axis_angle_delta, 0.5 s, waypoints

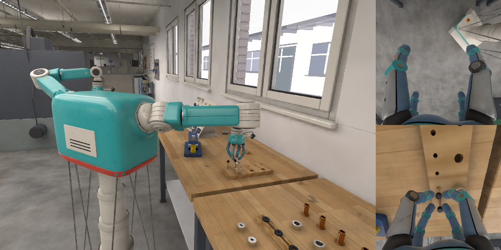R 410 -463 84, -1 0 -100, -100 8 1, 25, tips 0 -20 123, 20 0 123, 0 19 123, -19 0 123. L 291 402 278, 0 0 -100, 0 -100 0, 126, tips 0 73 123, 73 0 123, 0 -73 123, -73 0 123. Base. Camera -612 -766 529, 84 48 -26, 50 -87 1

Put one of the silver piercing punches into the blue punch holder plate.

right position: 0.1 -0.1 -1.6; rotation: -0.69 -0.72 0.04 0.6; gripper: 2.6; thumb: 0.0 0.1 0.0; index: 0.0 0.0 0.0; middle: 0.0 0.0 0.0; ring: 0.0 0.0 0.0
left position: 0.0 0.0 0.0; rotation: -0.85 0.52 -0.09 0.2
base: 0.0 0.0 0.0
